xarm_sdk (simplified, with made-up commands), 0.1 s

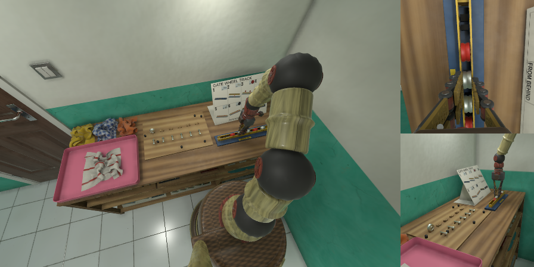R 501 -229 69, 0 0 -100, 100 0 0, 16. Base. Camera 44 171 932, 50 -13 -85, -25 -97 0
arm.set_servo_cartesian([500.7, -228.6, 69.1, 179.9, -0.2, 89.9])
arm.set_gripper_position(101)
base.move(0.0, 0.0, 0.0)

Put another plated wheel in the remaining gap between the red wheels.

arm.set_servo_cartesian([500.8, -227.9, 66.9, 179.9, -0.2, 89.9])
arm.set_gripper_position(50)
base.move(0.0, -0.1, 0.0)
